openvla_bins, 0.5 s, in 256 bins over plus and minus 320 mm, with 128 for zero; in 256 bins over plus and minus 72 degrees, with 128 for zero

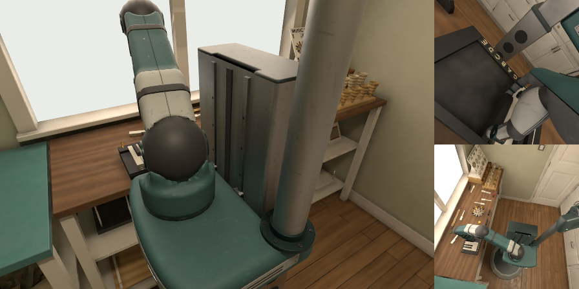R -232 -5 986, -16 79 59, 49 58 -65, 45, tips 15 7 124, 15 89 125, 7 45 63. Base. Camera 574, 0 -84 -54

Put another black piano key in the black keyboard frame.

128 129 128 128 128 128 125 128 124 128 128 133 128 128 128 128 128 128 128
